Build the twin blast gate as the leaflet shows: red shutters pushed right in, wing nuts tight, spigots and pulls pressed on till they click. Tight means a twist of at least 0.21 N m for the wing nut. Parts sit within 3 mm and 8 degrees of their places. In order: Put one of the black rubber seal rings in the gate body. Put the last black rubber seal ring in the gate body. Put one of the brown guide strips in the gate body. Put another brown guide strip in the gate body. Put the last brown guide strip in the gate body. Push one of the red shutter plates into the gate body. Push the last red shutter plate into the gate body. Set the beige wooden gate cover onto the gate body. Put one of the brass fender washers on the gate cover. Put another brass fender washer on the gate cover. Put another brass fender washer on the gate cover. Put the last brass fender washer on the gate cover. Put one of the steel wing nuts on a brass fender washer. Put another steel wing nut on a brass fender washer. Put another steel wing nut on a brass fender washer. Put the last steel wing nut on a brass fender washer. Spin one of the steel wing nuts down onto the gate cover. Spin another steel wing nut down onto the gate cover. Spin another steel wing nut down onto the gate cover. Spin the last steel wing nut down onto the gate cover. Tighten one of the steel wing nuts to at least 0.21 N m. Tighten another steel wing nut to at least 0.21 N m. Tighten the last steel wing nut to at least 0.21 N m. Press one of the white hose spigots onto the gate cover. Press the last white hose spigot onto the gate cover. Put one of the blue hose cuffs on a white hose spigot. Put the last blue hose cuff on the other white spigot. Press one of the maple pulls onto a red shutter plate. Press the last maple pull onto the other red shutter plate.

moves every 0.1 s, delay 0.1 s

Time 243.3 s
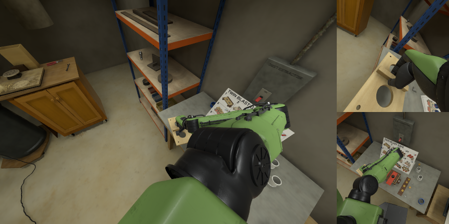C551 R516667349500600503463497593010t513531624i516556626m504557625r487557620e589584310 E451552

R488490493499486499500
R487490493499486500500
R486490494499486500500
R485489497500486500500
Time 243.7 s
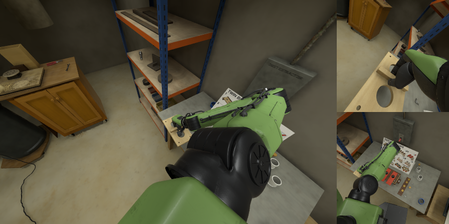C551 R511663346500600502444498583010t513531624i516556626m504557626r487557620e587574318 E451552

R484488497500486499500
R483488495500486500500
R483488494499486500500
R483488494500486500500
